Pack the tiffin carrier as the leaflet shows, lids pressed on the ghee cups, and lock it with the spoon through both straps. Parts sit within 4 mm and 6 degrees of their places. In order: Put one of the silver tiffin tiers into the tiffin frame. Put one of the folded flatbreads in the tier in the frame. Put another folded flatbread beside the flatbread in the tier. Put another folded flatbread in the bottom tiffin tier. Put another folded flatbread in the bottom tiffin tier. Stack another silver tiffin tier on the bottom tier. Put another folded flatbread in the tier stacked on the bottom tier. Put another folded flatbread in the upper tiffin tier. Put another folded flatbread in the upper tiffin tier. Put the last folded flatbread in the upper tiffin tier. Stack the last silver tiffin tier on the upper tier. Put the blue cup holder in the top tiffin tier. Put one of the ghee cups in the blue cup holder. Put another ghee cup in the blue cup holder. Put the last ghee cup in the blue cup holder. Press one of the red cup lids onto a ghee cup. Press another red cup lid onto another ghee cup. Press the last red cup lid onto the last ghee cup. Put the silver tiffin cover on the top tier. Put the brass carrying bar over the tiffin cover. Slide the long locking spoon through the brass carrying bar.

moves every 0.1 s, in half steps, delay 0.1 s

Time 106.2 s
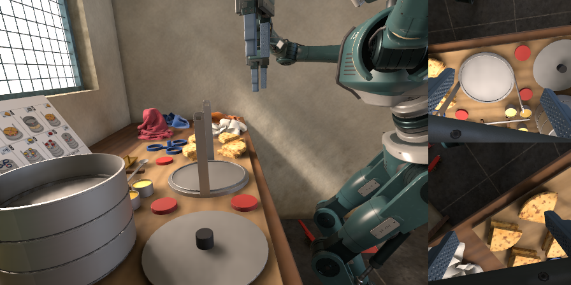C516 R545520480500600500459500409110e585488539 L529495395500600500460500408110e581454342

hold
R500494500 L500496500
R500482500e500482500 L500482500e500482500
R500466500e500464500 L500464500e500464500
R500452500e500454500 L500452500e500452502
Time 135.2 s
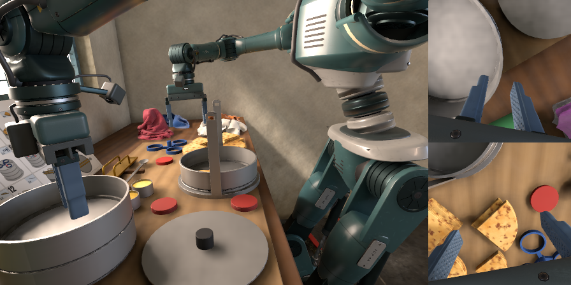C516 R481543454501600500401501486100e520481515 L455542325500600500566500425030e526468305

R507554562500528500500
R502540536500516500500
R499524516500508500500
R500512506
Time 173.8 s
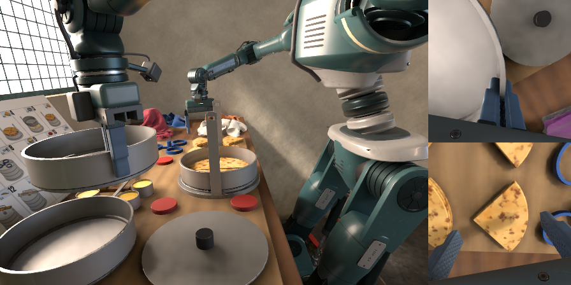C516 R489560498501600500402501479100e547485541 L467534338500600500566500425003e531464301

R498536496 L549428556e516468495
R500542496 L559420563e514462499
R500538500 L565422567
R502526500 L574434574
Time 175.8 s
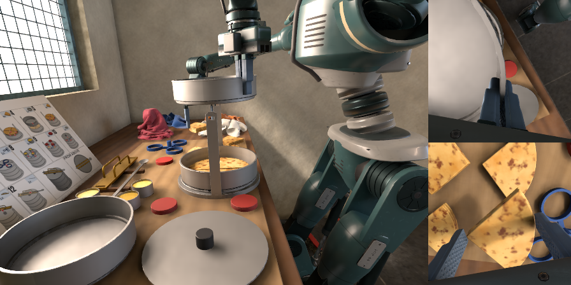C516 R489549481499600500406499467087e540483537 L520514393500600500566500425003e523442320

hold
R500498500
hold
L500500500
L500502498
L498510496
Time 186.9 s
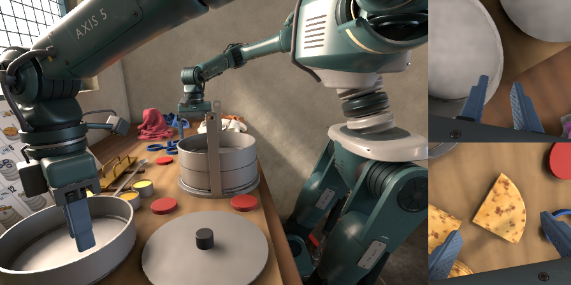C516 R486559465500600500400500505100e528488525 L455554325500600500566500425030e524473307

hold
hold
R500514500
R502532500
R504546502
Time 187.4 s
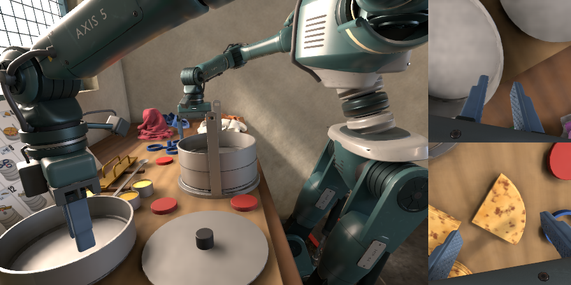C516 R486560465500600500400500505100e528489525 L455554325500600500566500425030e524473307

R504550504
R502538502
R500524500
hold
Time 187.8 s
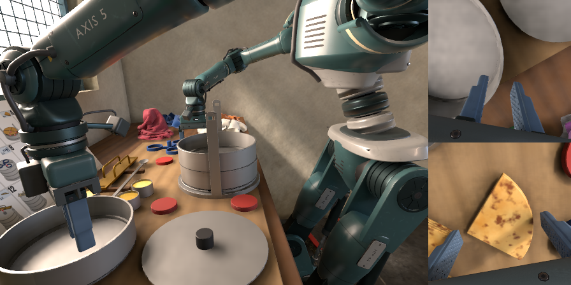C516 R487569465500600500400500505100e528493524 L455554325500600500566500425030e524473307

hold
R500500502
R500500502500500500481
hold
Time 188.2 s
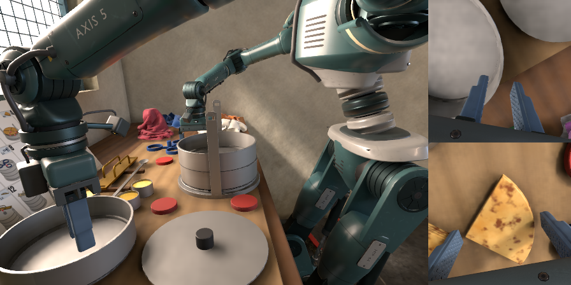C516 R487570465500600500400500505100e528493524 L455554325500600500566500425030e524473307

hold
hold
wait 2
R500496500
R500490498500502500490
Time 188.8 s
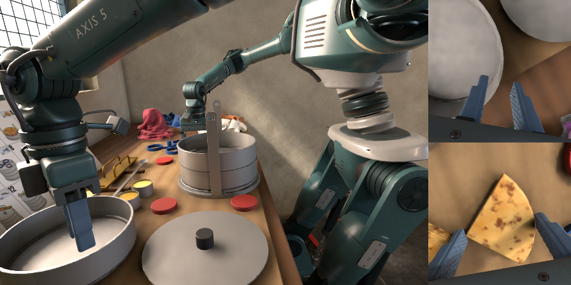C516 R487570465500600500400500505087e528493524 L455554325500600500566500425030e524473307

R498474492500504500500
R495450484500506500500
R491430474500510500500
R488422465500514502500
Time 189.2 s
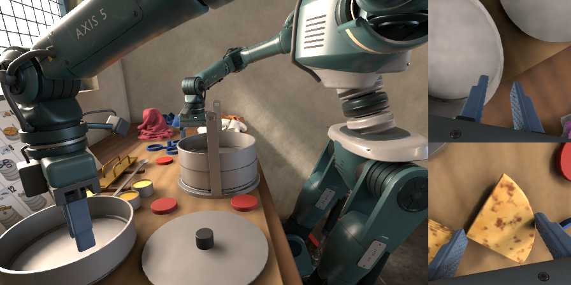C516 R486565464500600500400500507087e528491524 L455554325500600500566500425030e524473307

R488428467500514502500e479466481
R493446474500510500500
R497468486
R500488494
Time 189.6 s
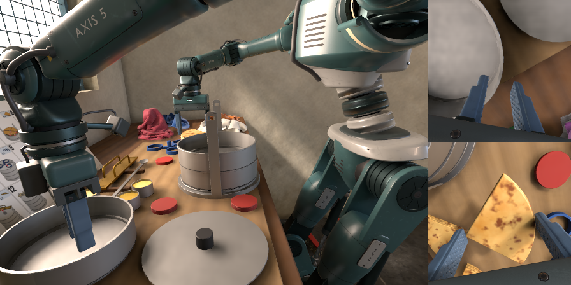C516 R484550457499600500401499517087e524485521 L455554325500600500566500425030e524473307

hold
hold
R500480498500502502500
R502458492500506502500
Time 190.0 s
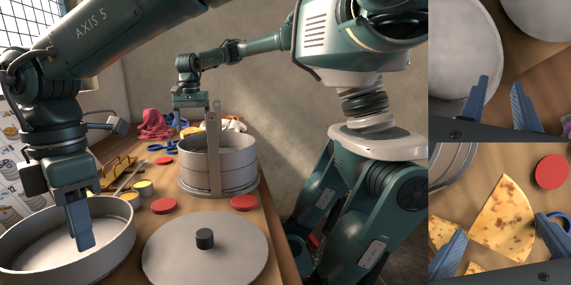C516 R484549457500600500401500517087e523484520 L455554325500600500566500425030e524473307

R501420482500510502500
R500392468502514500500
R491396448502520500500
R482424429500528502500
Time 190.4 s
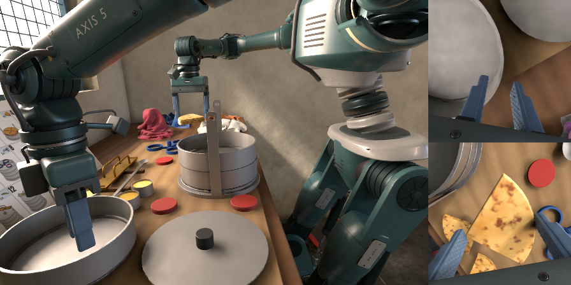C516 R484533453498600500403498524087e522478519 L455554325500600500566500425030e524473307

R473470409500538502500
R475510393502544504500
R503538392502548504500
R535546400502548506500
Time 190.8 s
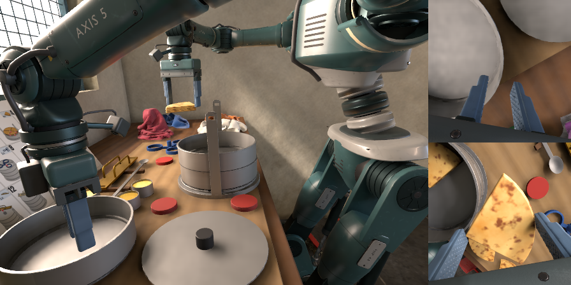C516 R479525435498600502412497548087e513474502 L455554325500600500566500425030e524473307

R568548428502542504500e487514451
R584542456500532504500
R569536480500520502500
R544532496500510500500
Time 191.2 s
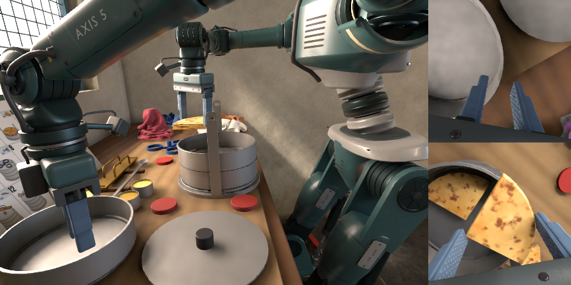C516 R491535419495600505431493572087e509477490 L455554325500600500566500425030e524473307

R520526501500504498500
R504516502
hold
hold
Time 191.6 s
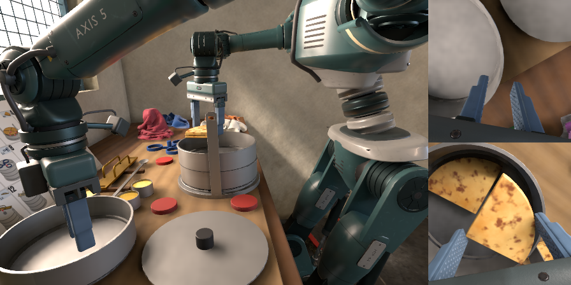C516 R497540418496600505434493575087e509480490 L455554325500600500566500425030e524473307

hold
R500510502
R500524504
R502538506
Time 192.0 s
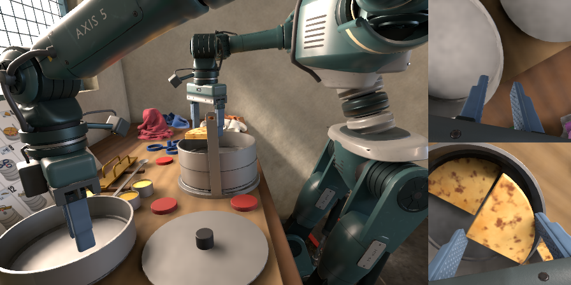C516 R497542418496600505434493575087e510480490 L455554325500600500566500425030e524473307

R502544506
R500542504
R498534504
R496520502
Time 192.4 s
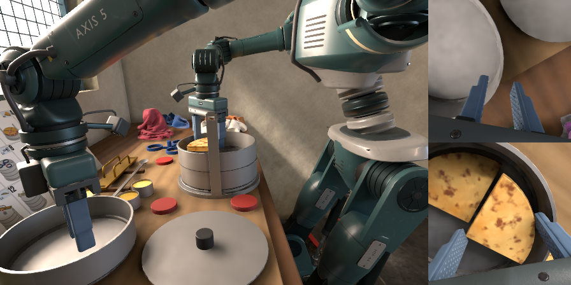C516 R497550419496600505434493575087e510485490 L455554325500600500566500425030e524473307

R498510500
R498504500
R500502500500498500514
R500500500500500500504
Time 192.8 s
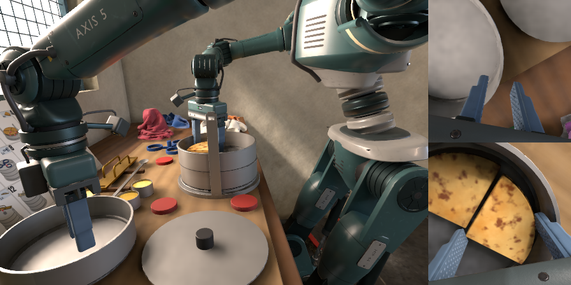C516 R497553420496600505434493575087e510487490 L455554325500600500566500425030e524473307

R502498498
R511496485494500494500
R523494473488500491500
R527496471487500489500
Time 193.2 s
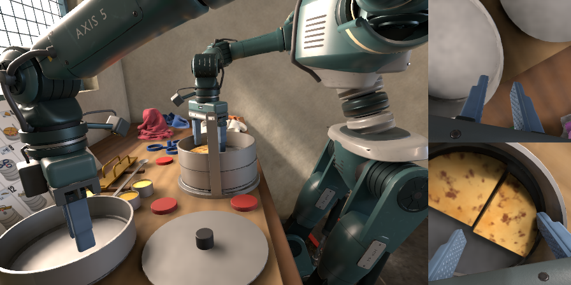C516 R498552418498600502434497575091e510487490 L455554325500600500566500425030e524473307

R521500477490500491500
R511508487494500494500
R502512496
R496508500
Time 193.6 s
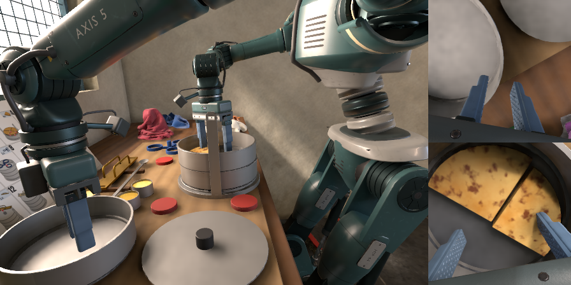C516 R502553414504600496434506575091e511489490 L455554325500600500566500425030e524473307

R494504502
R492504504
R492502506
R494498504
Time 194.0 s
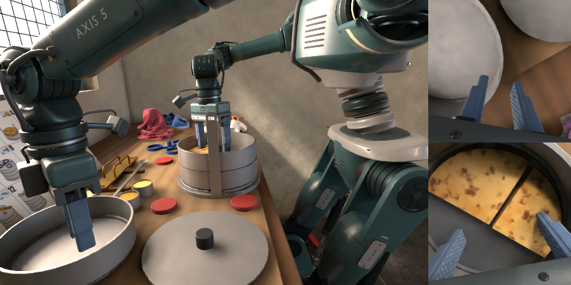C516 R501553414503600496434505575091e511490490 L455554325500600500566500425030e524473307

R496490502
R496470506500498500500
R495448514500496500500
R494424530500494500500
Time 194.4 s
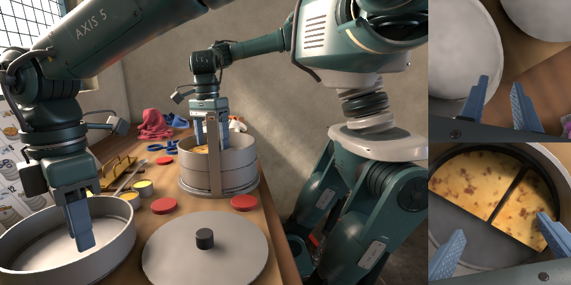C516 R500549415503600496433505574091e511488491 L455554325500600500566500425030e524473307

R492406544500490500509
R491394553500488500500
R491392557502486500500
R495404564502482500500
